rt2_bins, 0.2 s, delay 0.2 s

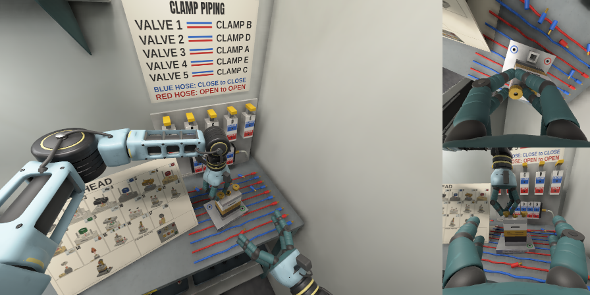R 357 -65 1011, 77 64 7, 64 -77 0, 112, tips 19 -66 131, 19 66 131, -19 66 131, -19 -66 131. L 466 82 1004, 0 1 -100, 85 -52 -1, 0, tips 19 3 130, 19 -7 131, -19 -19 131, -19 17 130. Base. Camera 137 13 1472, 77 12 -62, 16 -99 0

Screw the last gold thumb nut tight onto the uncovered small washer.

0 128 128 128 128 128 128 0 128 128 128 128 128 128 128 128 128 128 128 128 129 125 128 130 128 85 255 128 128 128 128 128 128 128 128 128 128 128 128 128 128 128
